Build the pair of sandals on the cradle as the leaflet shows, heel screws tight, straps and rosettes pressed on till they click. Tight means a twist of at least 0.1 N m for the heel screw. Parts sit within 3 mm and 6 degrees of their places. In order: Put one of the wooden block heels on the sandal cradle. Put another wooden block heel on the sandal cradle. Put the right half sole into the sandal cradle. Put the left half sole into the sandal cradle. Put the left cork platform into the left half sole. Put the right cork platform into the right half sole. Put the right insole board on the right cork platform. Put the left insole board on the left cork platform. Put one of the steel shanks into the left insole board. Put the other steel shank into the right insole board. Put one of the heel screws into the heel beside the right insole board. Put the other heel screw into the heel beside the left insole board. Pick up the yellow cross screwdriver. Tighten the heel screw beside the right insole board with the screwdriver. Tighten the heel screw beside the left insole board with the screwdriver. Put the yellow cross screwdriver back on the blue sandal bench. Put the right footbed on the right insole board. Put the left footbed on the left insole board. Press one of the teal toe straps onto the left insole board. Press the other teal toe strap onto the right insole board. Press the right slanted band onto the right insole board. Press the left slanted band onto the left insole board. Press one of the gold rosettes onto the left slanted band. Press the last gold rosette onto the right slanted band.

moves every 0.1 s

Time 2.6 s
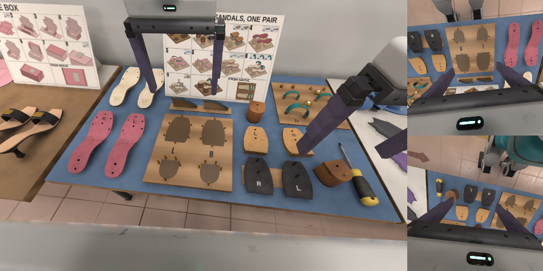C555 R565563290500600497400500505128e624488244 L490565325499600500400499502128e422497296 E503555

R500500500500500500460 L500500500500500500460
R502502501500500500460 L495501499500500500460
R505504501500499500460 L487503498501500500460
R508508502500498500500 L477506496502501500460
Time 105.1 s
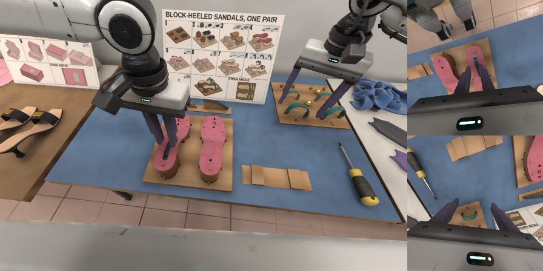C555 R576588341499600497415500553098e620535282 L478592308498600497403499524026e407510296 E503555

L511502523500517500500
L511502524501517500500
L511502525501517499500
L511502524500517499500e514503507
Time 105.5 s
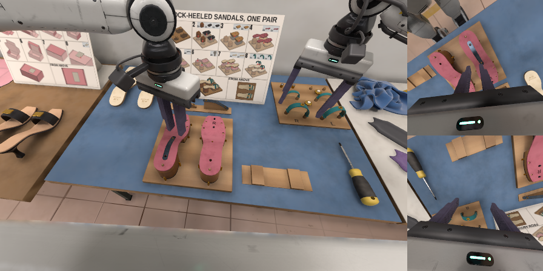C555 R576588341499600498415500553098e620535282 L483593319498600497412500548026e413513300 E503555

L511502524501517500500
L511502524501517500500
L511502523501517499500
L511502523501517499500
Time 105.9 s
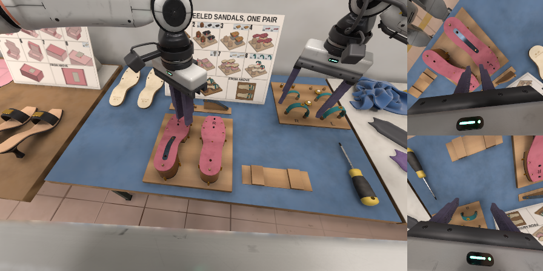C555 R576589341499600498415500553098e620535282 L487594330498600498428500569026e420515303 E503555

L511502523501517500500
L511502524501517500500
L511502524501517499500
L511502523501517499500
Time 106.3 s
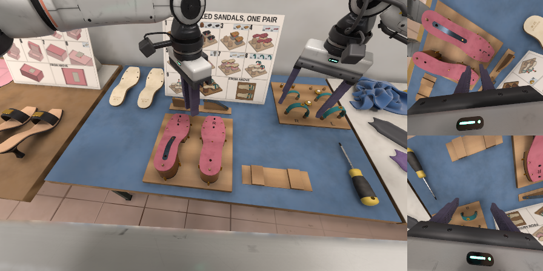C555 R576589341499600497415500553098e620535282 L492595341499600499448500585026e427519306 E503555

L511502523501517500500
L512502523501517500500e522503504
L512501524501517499500
L511501524501517499500
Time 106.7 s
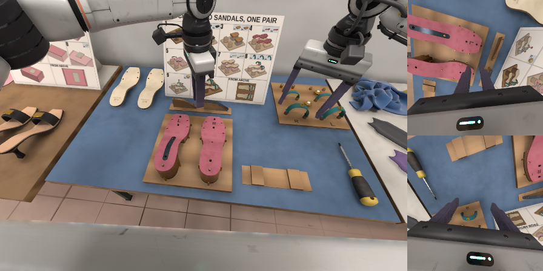C555 R576589341499600498415500553098e620535282 L496596352499600499471500596026e437521308 E503555

L511502524501517500500
L512502523501517500500
L512502523501518499500
L510503523501517499500
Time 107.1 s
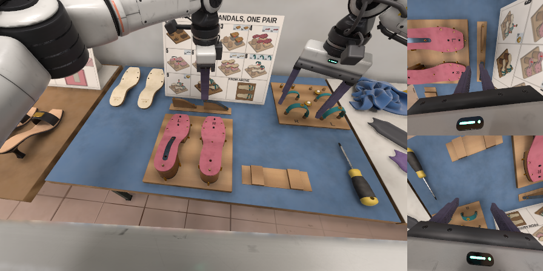C555 R576589341499600497415500553098e620535282 L501597362500600500498500600026e449525309 E503555

L508512518501513500500
L506520512501509500500
L503521507
L501517504
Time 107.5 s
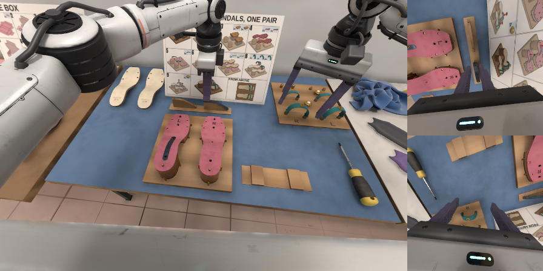C555 R576589341499600497415500553098e620535282 L503604367500600500509500600026e458531308 E503555

L501510501501500500500
L500503500
hold
hold
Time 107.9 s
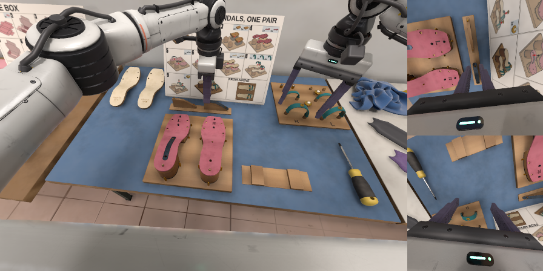C555 R576589341499600497415500553098e620535282 L503606367499600501509499600026e458532308 E503555

hold
L500502500
L500504500
L500506500
L500507501
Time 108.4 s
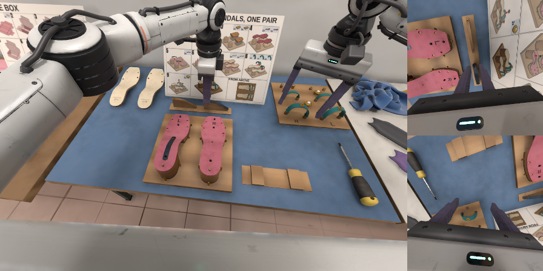C555 R576589341499600497415500553098e620535282 L503607367500600501509499600026e458533308 E503555

L500506500
L500504500
L500502500
hold
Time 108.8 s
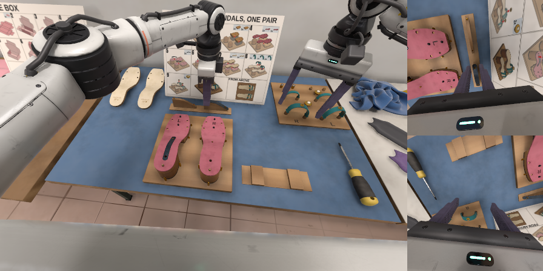C555 R576589341499600497415500553098e620535282 L503609367500600501509499600026e458534308 E503555

hold
hold
L500500500500500500496
hold
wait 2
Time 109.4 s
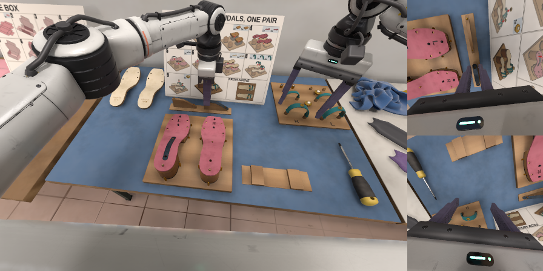C555 R576589341499600497415500553098e620535282 L503609367499600501509499600022e458534308 E503555

L500500500500500500496
hold
L500500500500500500496
hold
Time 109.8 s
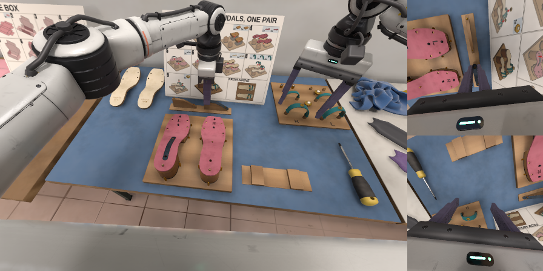C555 R576589341499600497415500553098e620535282 L503609367499600501509499600014e458534308 E503555

L500500500500500500496
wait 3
L500492500
L500483500
L500474498500498500500e497483499
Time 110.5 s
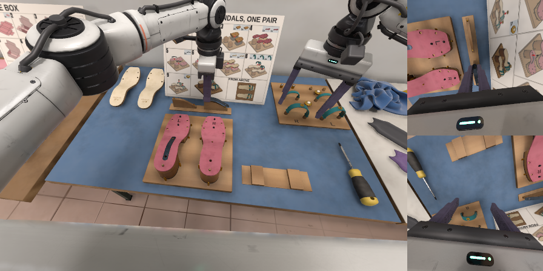C555 R576589341499600497415500553098e620535282 L503604367500600501508499600014e458532308 E503555

L501470494500496500500
L500477488500491500500
L500490482499486500500
L500497479499484500500
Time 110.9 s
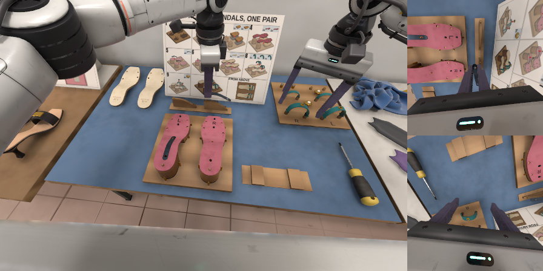C555 R576588341499600497415500553098e620535282 L504596361499600501492499600014e452525308 E503555

L501498478499483500500
L501498478500483500500
L500498479500484499500e485491500
L500499479499484499500
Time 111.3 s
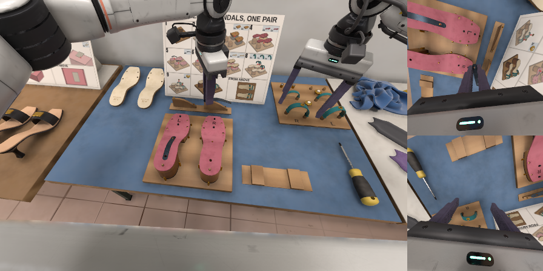C555 R576589341499600497415500553098e620535282 L504595351499600502468498595014e444522308 E503555

L501499479499484500500
L501498478499484500500
L500498479499483500500
L500498479500483500500
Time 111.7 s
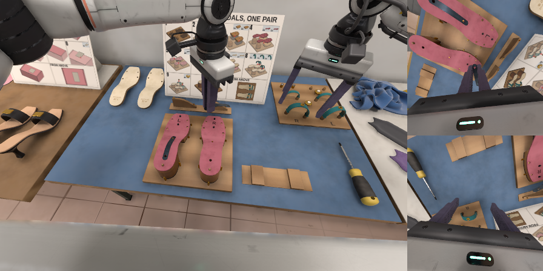C555 R577588341499600497415500553098e620535282 L504595341499600501445499583014e440520308 E503555

L501498479500484500500
L501499479499484500500e494492498
L501499479499484500500
L500498479500484500500
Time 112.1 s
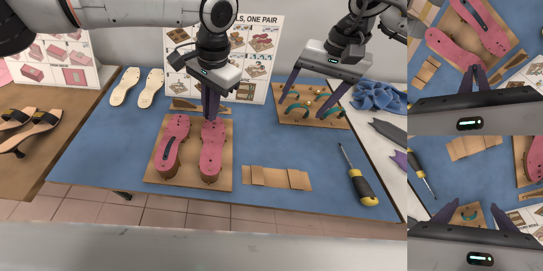C555 R576589341499600497415500553098e620535282 L505594332499600501426499568014e437517307 E503555

L500498479500483500500
L501499479499483500500
L501499479499484500500
L501498479499484500500
